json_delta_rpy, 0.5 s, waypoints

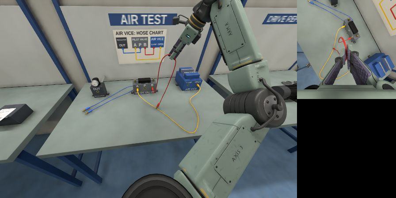R 782 -2 356, 26 43 -86, 96 -19 20, 3. Base. Head 11 40. Camera 240 16 512, 75 15 -64, 20 -98 0

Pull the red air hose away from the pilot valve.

{"arm": {"position": {"x": 18.8, "y": -56.7, "z": 4.4}, "rotation": {"roll": -0.2, "pitch": -0.4, "yaw": 4.7}, "grip": 0.00}, "base": {"forward": -0.1, "left": 0.0, "turn_left": 0.0}, "head": {"pan": 0.1, "tilt": 0.0}}
